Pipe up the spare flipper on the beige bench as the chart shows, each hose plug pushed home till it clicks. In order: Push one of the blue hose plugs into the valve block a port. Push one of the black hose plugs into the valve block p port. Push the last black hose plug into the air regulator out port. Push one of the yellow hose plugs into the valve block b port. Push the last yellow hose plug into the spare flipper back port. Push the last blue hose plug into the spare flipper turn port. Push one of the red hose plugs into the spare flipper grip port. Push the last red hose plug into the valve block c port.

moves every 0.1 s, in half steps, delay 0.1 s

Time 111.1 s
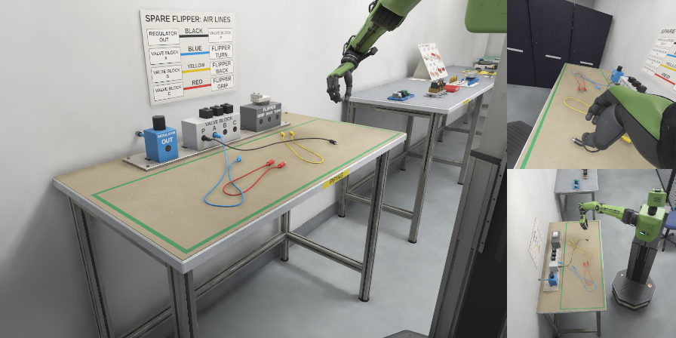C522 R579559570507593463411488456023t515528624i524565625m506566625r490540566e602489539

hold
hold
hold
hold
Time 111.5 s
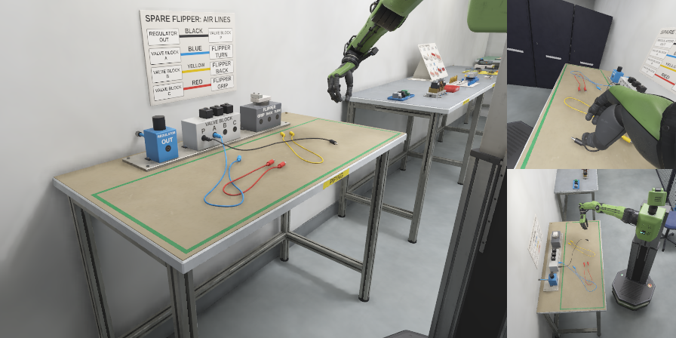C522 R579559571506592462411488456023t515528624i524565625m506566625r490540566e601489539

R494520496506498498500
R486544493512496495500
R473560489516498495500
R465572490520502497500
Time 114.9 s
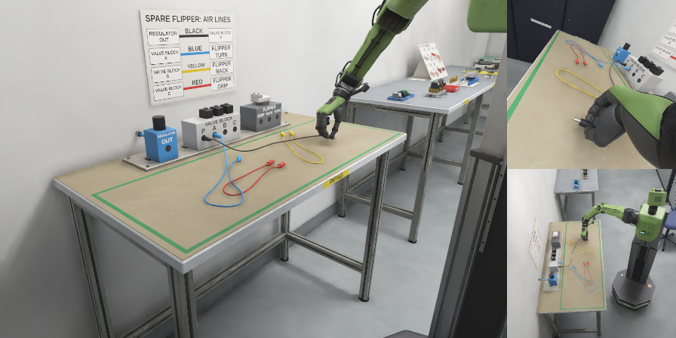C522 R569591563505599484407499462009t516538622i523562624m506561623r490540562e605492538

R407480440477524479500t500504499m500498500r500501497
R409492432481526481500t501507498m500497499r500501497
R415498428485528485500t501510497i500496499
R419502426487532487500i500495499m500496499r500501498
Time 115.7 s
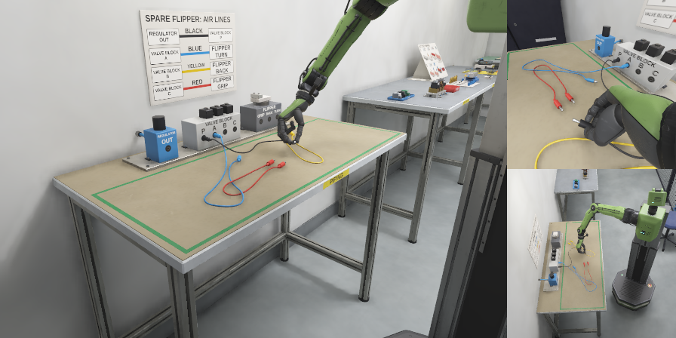C522 R531586530514588454402518504007t516538623i523560625m506559624r490542556e588481540

R448500418498540500500r500501500
R460500424500540504500
R473500429502538506500
R483498435504538508500t501513496m499493498
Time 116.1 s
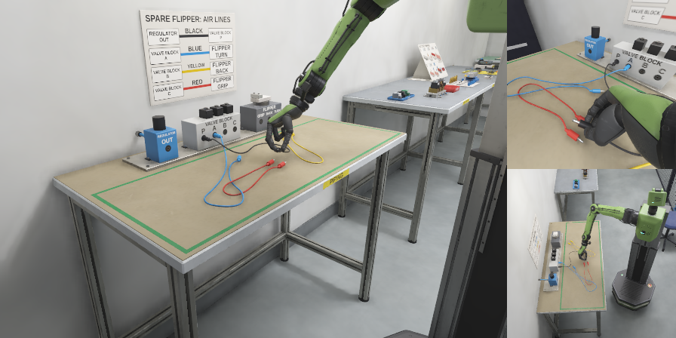C522 R520586514501587451406518530007t516538623i523560625m507559624r490543556e586482540

R489498438504538508500
R493498438504538508500
R493498440504538506500t501514495i499492498m500493497
R491498440504538504500
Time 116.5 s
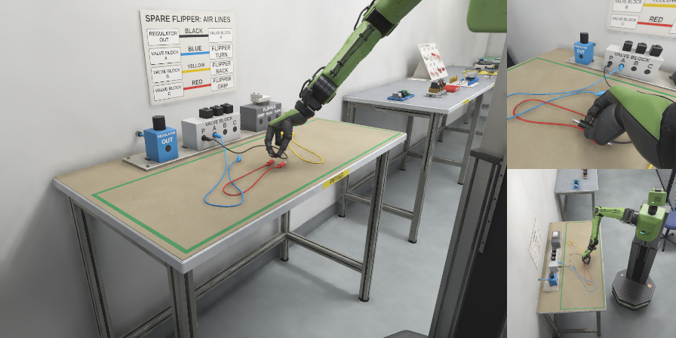C522 R517586499480588457420511559007t516538623i523560625m506559625r490543556e595494537

R489498438504538498500
R487498439502536494500t501513496i499493498
R488496449500530490500t501511496i499494498m499494497
R488496460500524490500t501509497i499495498m499495497
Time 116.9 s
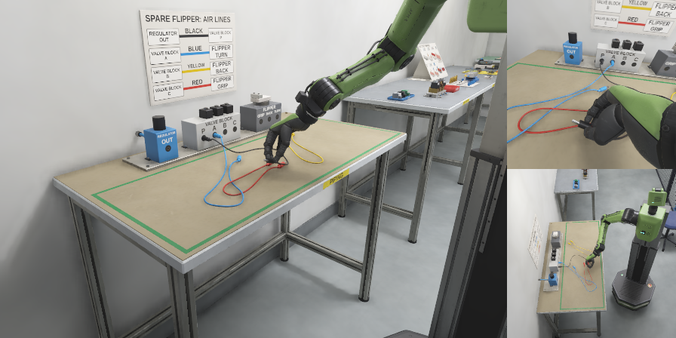C522 R514585486471589465440511579007t516537624i524559625m507558625r490543556e603517523

R493498478500512494500
Rt501510497
R502500502500500500500t501511496m500495498
hold
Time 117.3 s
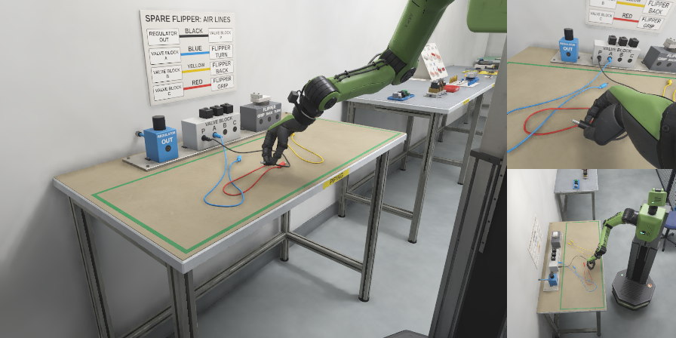C522 R513584482472590467447514584007t516537624i524559625m506558624r490543556e602525515

hold
R500500498
B501500499
B508500491
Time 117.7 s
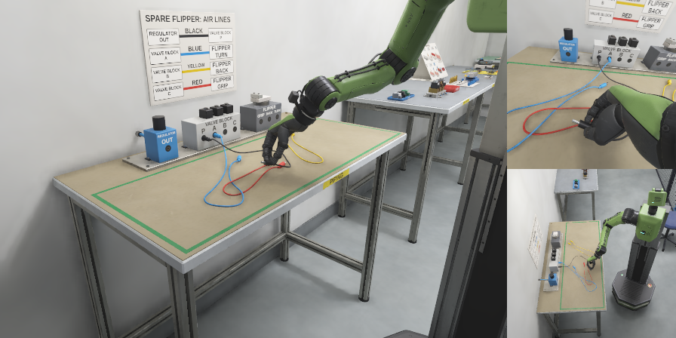C522 R513585482472590467447514584007t516537624i524559625m506558625r490543556e602525515

B521500477
R498502500 B534499462
B545498449
R494504500 B554497441
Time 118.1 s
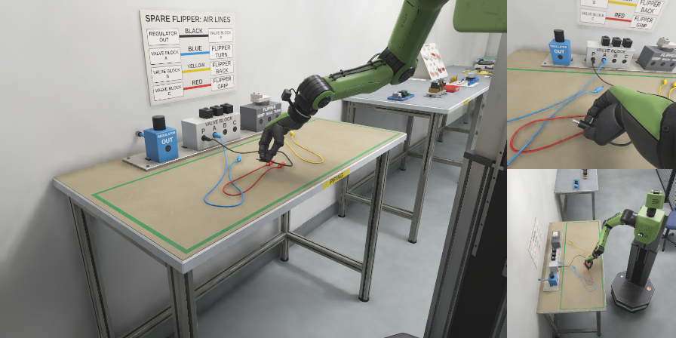C522 R509584489469590470454513588007t516537624i524559625m506558625r490543556e601525514

B559497436
R500500502500502500500 B560497435
B557497437
R500500500500500500500 B551497442
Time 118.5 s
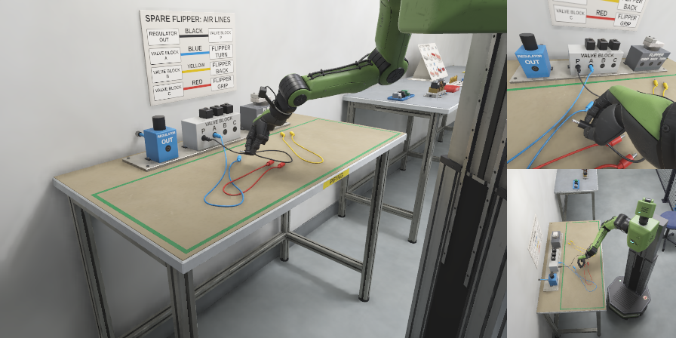C522 R499585503464590476471514595007t516537624i524559625m506558625r490543556e594525512

B543498452
B532499466
B518499480
hold
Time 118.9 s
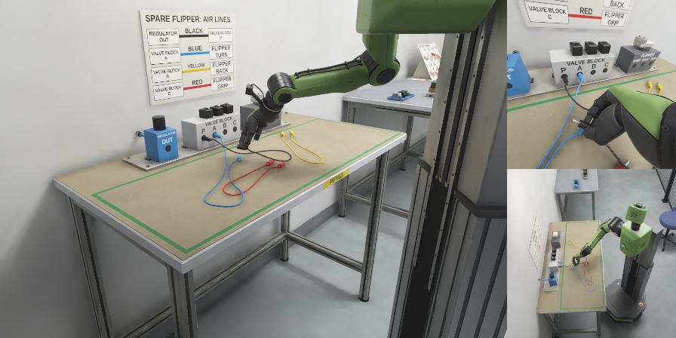C522 R493585517461590482486514598007t516537624i524559625m506558625r490543556e589525511

R504496498
hold
hold
hold
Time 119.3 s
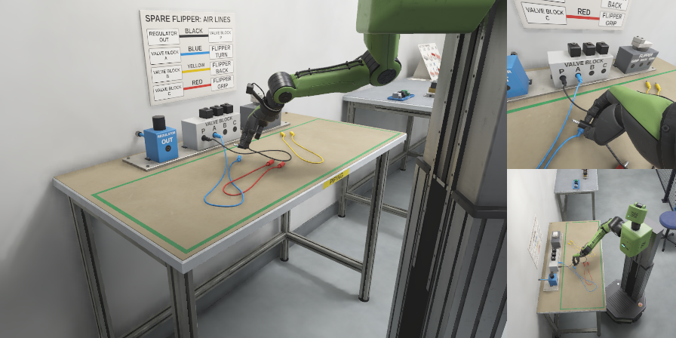C522 R494584517461590482486514598007t516537624i524559625m506558625r490543556e588525510

hold
hold
hold
hold
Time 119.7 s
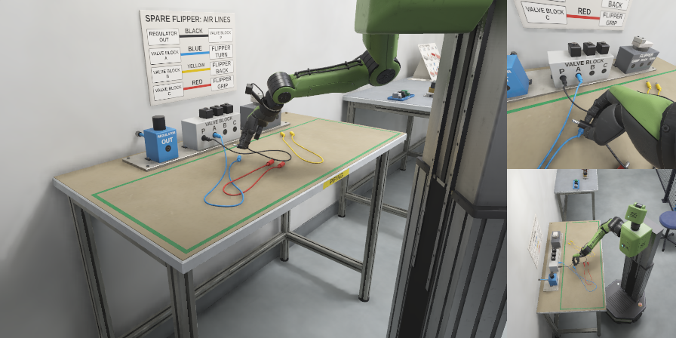C522 R493585517461590482486514598007t516537624i524559625m506558625r490543556e589525510

Rt502510497i499495499
R494500496498504500500
R481500489492514502500
R467500479488524505500
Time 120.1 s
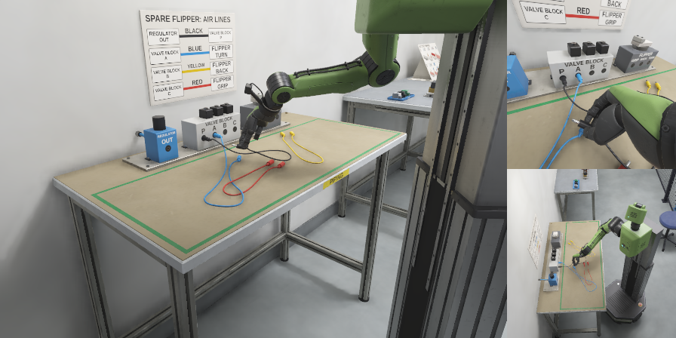C522 R493585517461590482487514598007t516537624i524560625m506558624r490543556e588526510

R453500472482532505500
R445500468478538503500
R438500467478540501500
R436500467478540495500
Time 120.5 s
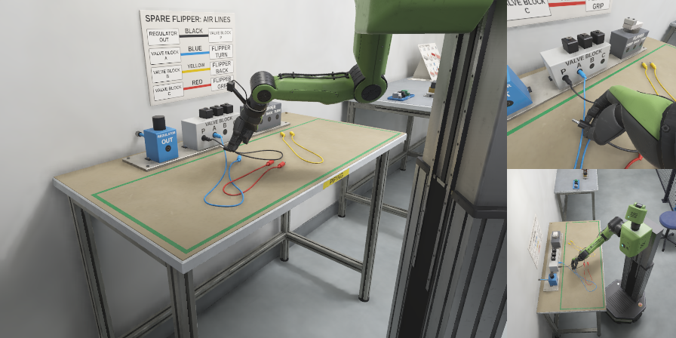C522 R481585511453586481513529595007t517537624i523560626m506558624r490543556e578535500

R434498467478540491500
R433498469477538487500
R433498471479536483500
R433496475481534479500
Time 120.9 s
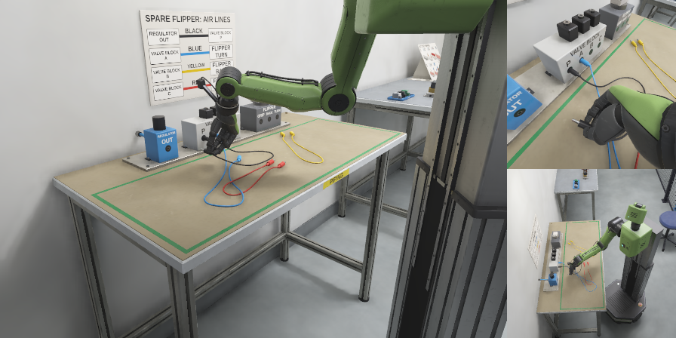C522 R467585503453586480543542580007t517537624i523560626m506558624r490543556e555541489

R431496479483532477500t500511496i499494498
R435498487485526481500t501513495m499494497
R452498498491516488500t501515494i499492497m499493497
R470498505498508496500
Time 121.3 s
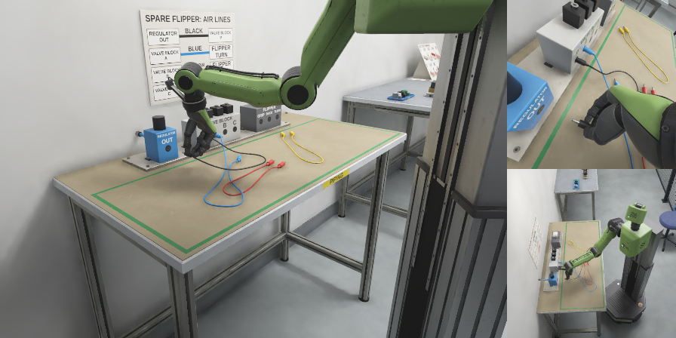C522 R454584500462590479564542564007t516537624i523559626m506558624r490543556e529536482

R488498505500504500500
Rt500514495i499491497
hold
hold
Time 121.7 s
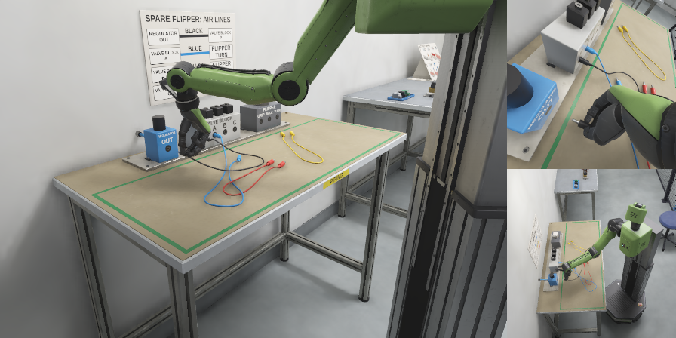C522 R450584500463590479567542561006t516538623i524559625m506558624r490543556e524533482

hold
R479500521502500502500
R460500538502502504500
R461500534
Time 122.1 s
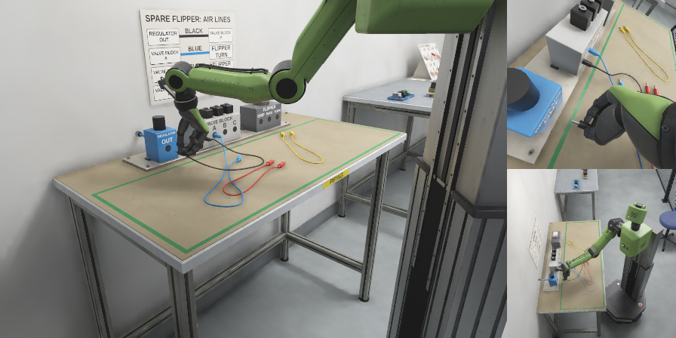C522 R447584503461590480567542561006t515537624i524558625m506558624r490543556e522532482

R475502521
R487500515
R490498510
R492498508
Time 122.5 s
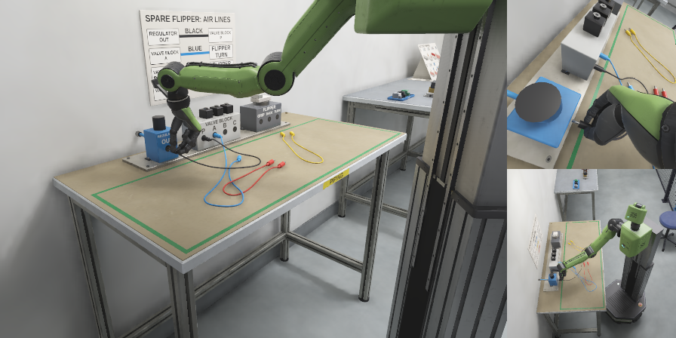C522 R442584508461590480567543561006t515537624i524558625m506558624r490543556e516527484

R492498508
hold
R498500502
hold
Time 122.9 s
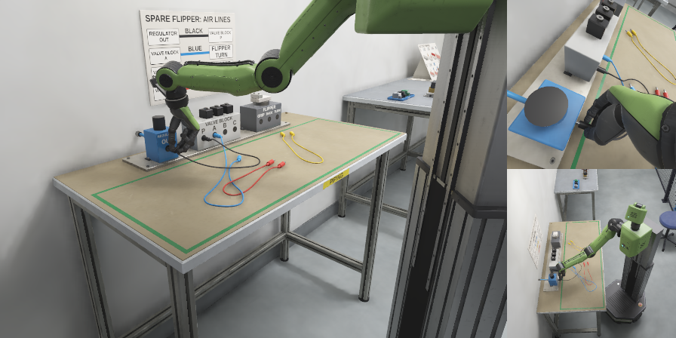C522 R440584509461590480567543561006t515537624i524558625m506558625r490543556e514526485

hold
R492498502t502518493i498491497m500491496
R488498505t503524489i497488495m500488494
R484498507t504525489i497487495
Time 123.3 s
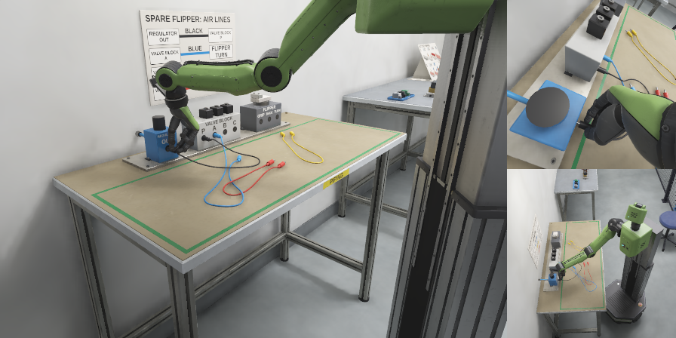C522 R440584509461590480567543561006t514538623i524558625m506558625r490543556e513525485

R484498509500500502500m499487494
R484498509
R482496509
R480496509
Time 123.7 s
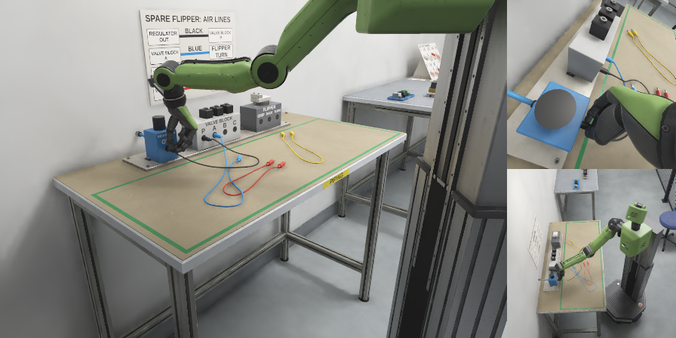C522 R439584510461590479567543560005t514539623i523558625m505558625r490543556e511523485

R478496511
R476496511500500504500
hold
R480498511
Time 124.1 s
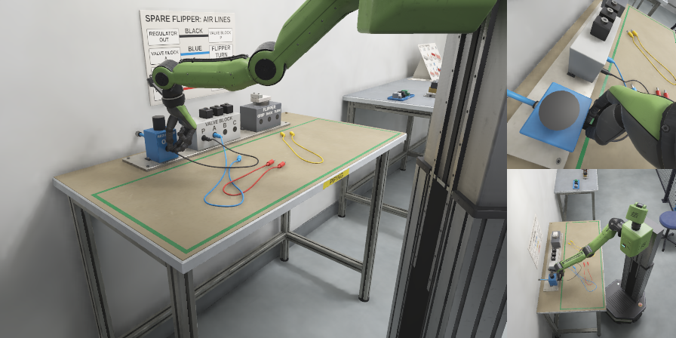C522 R438584510462590479568543560004t513539623i523558625m505558625r490543556e509521485

R488502509500498502500
R494502504
R500504500502498502500
R506504496t504521491i498487495m501488494
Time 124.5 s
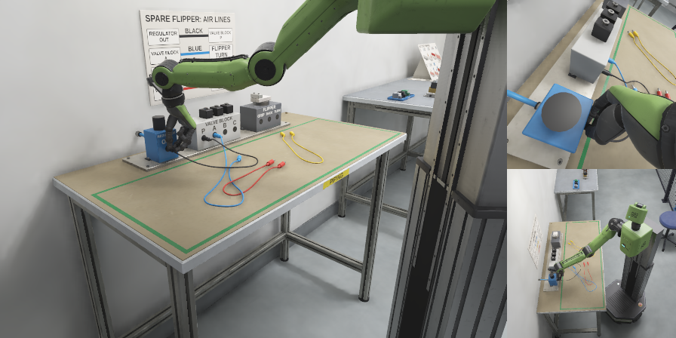C522 R438584511461590479567543561004t514540623i523558625m505558625r490543556e509521485

R512504491t503516493i498490496m501490495
R512504491t502515494i498491497m500491496r500499501
R508504492
Rt499508497i499496499m499496498r500499502
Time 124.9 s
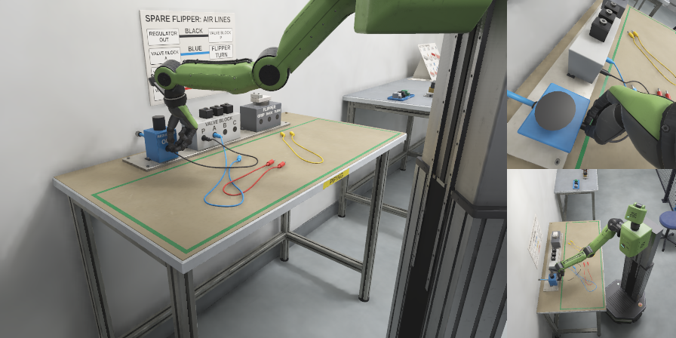C522 R439584511460590480566543561000t516541622i523556624m506556624r490543556e513524485

Rt500500501i501500500m500499499r500499502
Rt500498501i500501500m501500500r500499503
R500506496t500495502i500503501m501503501r500499503
R500504498t499489502i500507501m500506501r500499505
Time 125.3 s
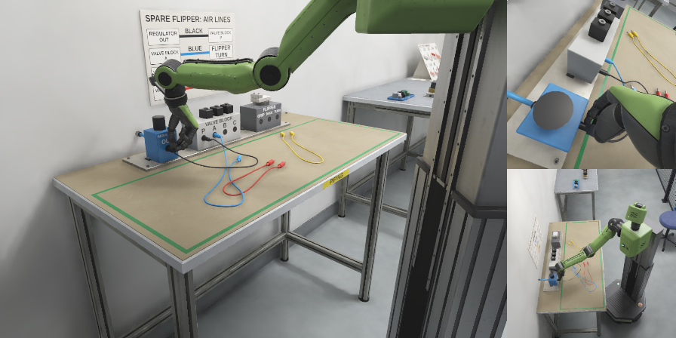C522 R439583510460590480566543561000t516544622i523555624m506555624r490542559e513524485

Rt499485502i501509501m500509501r500499506
R500504500500500498500t499486502m500507501r500499505
R498506500498494496500
R498510500496490492500t500497500
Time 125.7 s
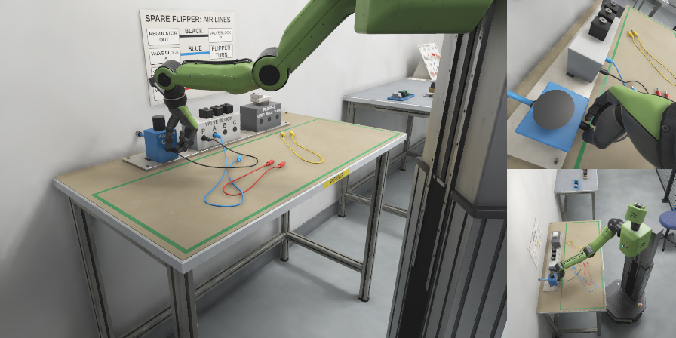C522 R439584510462590479566542562020t515530624i524564625m506564625r490540565e513524485

R498508500498492494500t500501500
Rt500501500
hold
R502498500500500500500
Rt500504500i500496500m500496500
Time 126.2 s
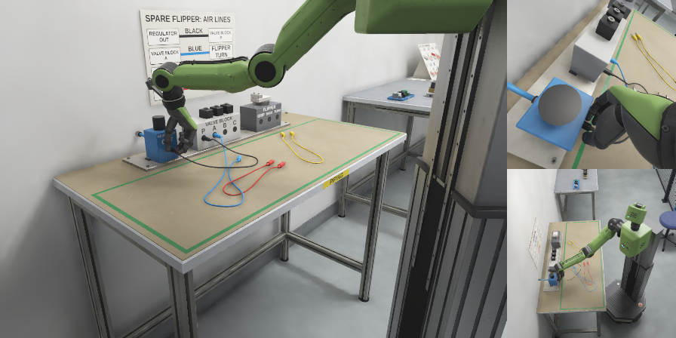C522 R439585510465591476565542564021t515529624i524565625m506564625r490540566e510522485

Rt500505500i500495500m500495500
Ri500495500m500495500
Rt500504500i500495500m500495500
Rt500499500i500495500m500495500
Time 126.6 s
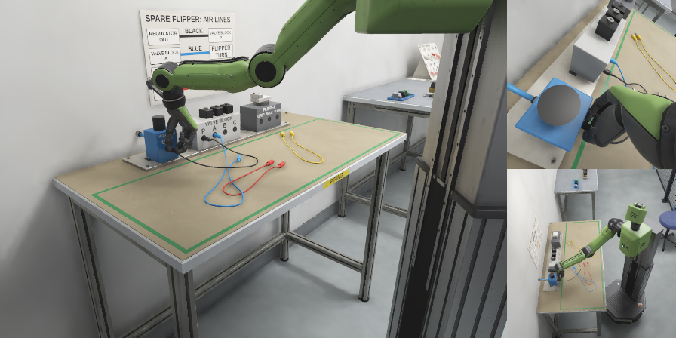C522 R439585510465591476565541564014t515532624i524561625m506561625r490540566e510522485

Ri500494500m500495500
Ri499500500m500495500
Rm500494500
Rt501509498i499495498m500498498
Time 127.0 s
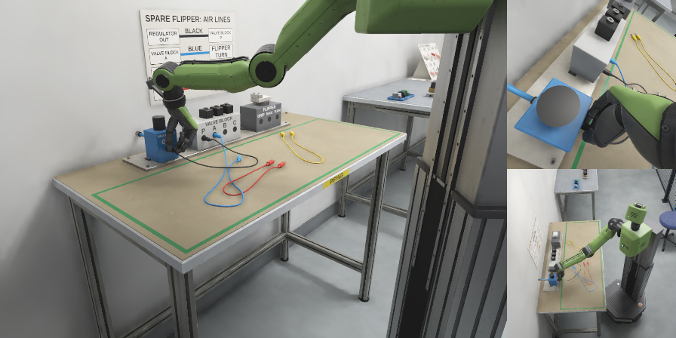C522 R439585510465591476565541564010t515531625i524557626m506555626r490540566e510522485

Rt501516495i499491497m499496496r500500497
Rt502520494i498488496m499493495
Rr500500497
Rr500500497
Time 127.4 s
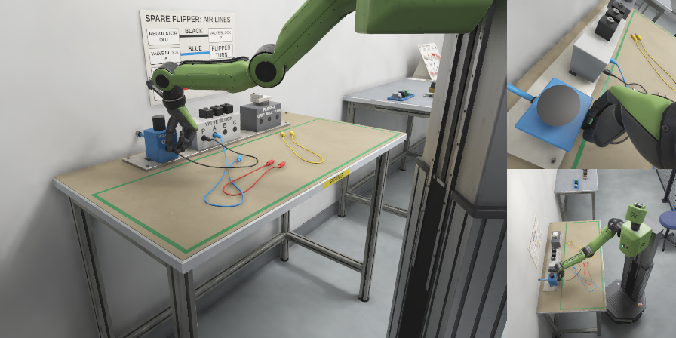C522 R439585510465591476565541564008t515533624i524557626m506555625r490540563e510522485

hold
Rr500500497
Rt502521492i498488495m499491495r500501497
R498500498t503527489i497484494m499488494
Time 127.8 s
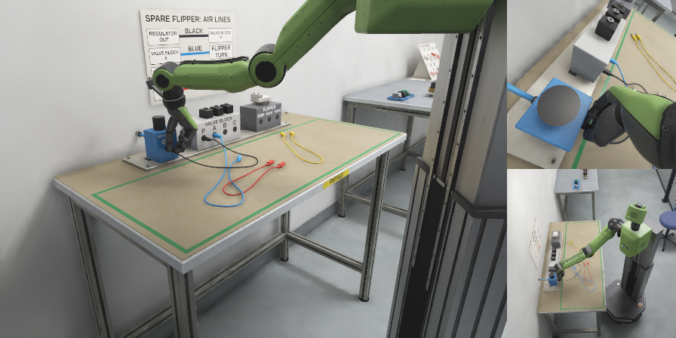C522 R439585510465591476565541564007t515534624i524557626m506554625r490540560e510522485

R498498498t503528488m499487493r500501498
R494498500r500501498
R490498502t503528488i496483493
R486496507500500502500m498486493r500501499
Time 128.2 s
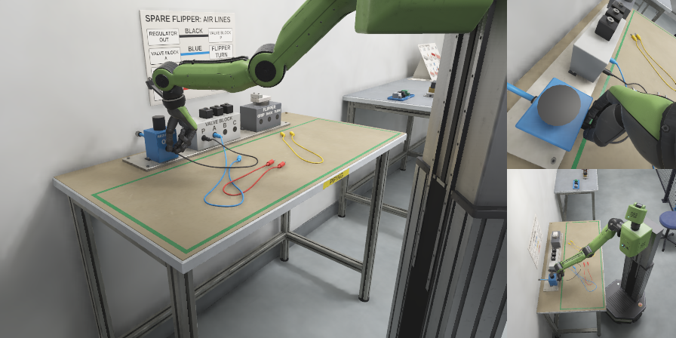C522 R439585510466591476565541564006t515534624i525557626m507554625r490541558e510522485

R482496509r500501499
R480494511
R478494511
R478492509500500504500
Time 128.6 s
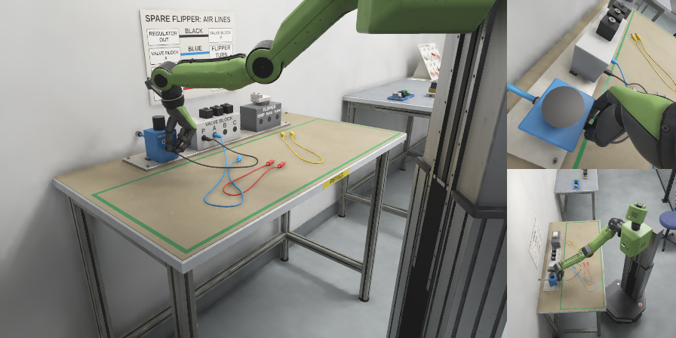C522 R438585511466591475565541563006t513535624i526557626m504554625r490543556e508520485

R478492509
R480494511
R485496513
R485496513502498504500
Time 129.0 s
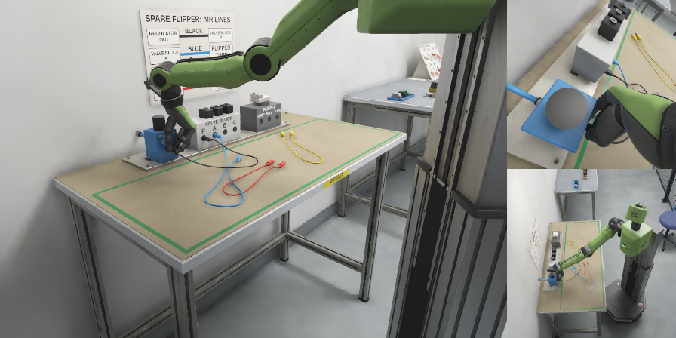C522 R438585511466591475566542563006t511535623i526557626m504555626r490543556e507519486

R485494513
R484492511
R482492509
R480490505
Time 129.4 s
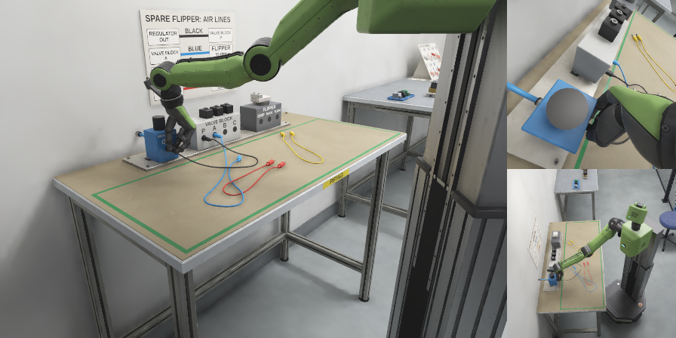C522 R438585511467591475565541563006t510535623i526557626m504555626r490543556e507519486

R478490505500500506500
R478492505
R478494505
R480496505
